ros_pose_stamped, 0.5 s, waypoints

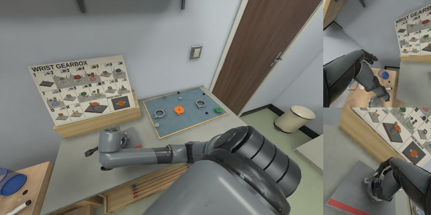R 505 -44 47, 6 -2 -100, 97 -23 6, 4, tips 16 31 107, 25 58 109, 6 45 64, -14 43 57. L 480 218 432, 0 0 -100, -92 -40 0, 96, tips 17 13 122, 29 -106 123, 6 -107 125, -18 -107 121. Base. Head -38 45. Camera 114 -50 601, 55 -44 -71, -62 -78 0
right_pose: {position: {x: 0.5049, y: -0.0435, z: 0.0474}, orientation: {x: 0.784, y: 0.620, z: 0.017, w: 0.028}}
right_gripper: {position: 0.0039}
right_thumb: {thumb_x: 0.0161, thumb_y: 0.0311, thumb_z: 0.1074}
right_index: {index_x: 0.0249, index_y: 0.0579, index_z: 0.1093}
right_middle: {middle_x: 0.0056, middle_y: 0.0452, middle_z: 0.0637}
right_ring: {ring_x: -0.0136, ring_y: 0.0428, ring_z: 0.0566}
left_pose: {position: {x: 0.4798, y: 0.2179, z: 0.4320}, orientation: {x: 0.835, y: -0.550, z: -0.001, w: 0.001}}
left_gripper: {position: 0.0960}
left_thumb: {thumb_x: 0.0169, thumb_y: 0.0126, thumb_z: 0.1220}
left_index: {index_x: 0.0291, index_y: -0.1060, index_z: 0.1235}
left_middle: {middle_x: 0.0056, middle_y: -0.1069, middle_z: 0.1246}
left_ring: {ring_x: -0.0180, ring_y: -0.1070, ring_z: 0.1210}
base: {forward: 0.0000, left: 0.0000, turn_left: 0.000}
head: {pan: -0.671, tilt: 0.786}

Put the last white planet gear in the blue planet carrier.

right_pose: {position: {x: 0.5009, y: -0.0415, z: 0.0469}, orientation: {x: 0.784, y: 0.620, z: 0.017, w: 0.028}}
right_gripper: {position: 0.0000}
right_thumb: {thumb_x: 0.0184, thumb_y: 0.0404, thumb_z: 0.1037}
right_index: {index_x: 0.0240, index_y: 0.0482, index_z: 0.1039}
right_middle: {middle_x: 0.0056, middle_y: 0.0447, middle_z: 0.0643}
right_ring: {ring_x: -0.0134, ring_y: 0.0424, ring_z: 0.0568}
left_pose: {position: {x: 0.4798, y: 0.2179, z: 0.4319}, orientation: {x: 0.835, y: -0.551, z: -0.001, w: 0.001}}
